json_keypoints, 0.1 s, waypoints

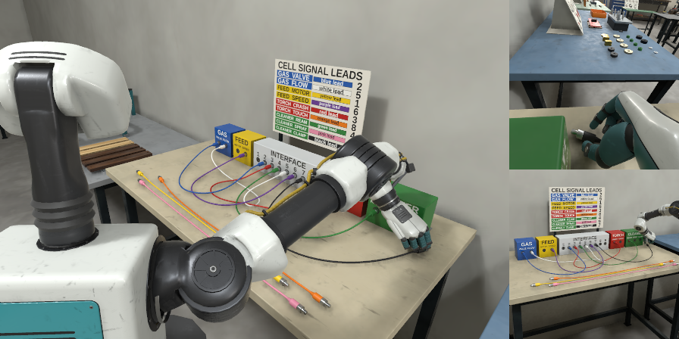R 410 -710 31, 14 -48 -87, -96 -27 0, 10, tips 15 29 124, 15 65 125, 6 44 74, -10 40 67, -21 39 60. Base. Camera -308 -221 587, 91 -5 -42, -5 -100 1
{"arm": {"points": [393.1, -652.9, 135.1, 424.2, -706.1, 31.1, 395.1, -714.3, 30.9], "thumb": [14.9, 28.9, 124.2], "index": [15.4, 64.7, 125.2], "middle": [6.0, 43.7, 74.1], "ring": [-9.9, 40.0, 66.6], "little": [-20.8, 39.1, 59.7]}, "base": [0.0, 0.0, 0.000]}

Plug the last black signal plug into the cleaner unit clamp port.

{"arm": {"points": [393.5, -653.6, 124.0, 424.9, -706.8, 20.0, 395.6, -715.1, 19.9], "thumb": [15.0, 29.1, 124.6], "index": [15.1, 64.2, 125.1], "middle": [5.9, 43.4, 73.8], "ring": [-10.0, 40.4, 66.5], "little": [-21.1, 39.1, 59.4]}, "base": [-0.4, -0.2, -0.001]}
